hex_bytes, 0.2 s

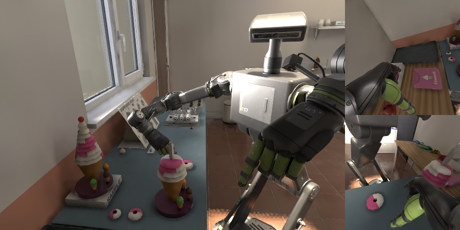R -39 510 867, 32 91 28, 66 -1 -75, 68, tips 15 -10 124, 15 103 125, 6 44 74, -10 40 66, -21 39 60. L 166 231 309, -7 98 16, 92 0 40, 72, tips 15 12 123, 15 -106 124, 7 -43 74, -10 -40 66, -22 -40 59. Base. Camera 648, -1 35 94, 100 4 0

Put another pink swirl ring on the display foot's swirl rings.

8F98059BB8B37DD6834A2800800800800800800800800800800800800800800800800800800800800800418800800800800800800800800800800800800800800800800800800
